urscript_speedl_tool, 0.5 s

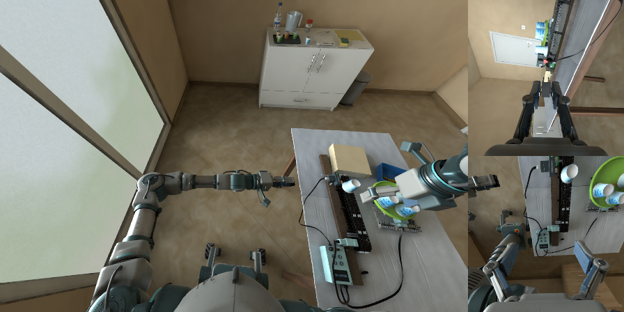R 394 420 125, 0 100 0, 100 0 -10, 96. L 230 625 267, 99 13 5, -12 98 -14, 20. Base. Head 6 57. Camera 714, 0 84 54, 100 0 0

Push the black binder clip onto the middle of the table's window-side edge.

speedl(in_tool([0.000, 0.000, 0.000, 0.00, 0.00, 0.00]), a=5) # right
rq_move(0) # right
speedl(in_tool([0.028, 0.022, 0.044, 0.21, 0.25, 0.25]), a=5) # left
rq_move(255) # left
set_base([0.000, 0.000, 0.000])
set_head([0.00, 0.00])
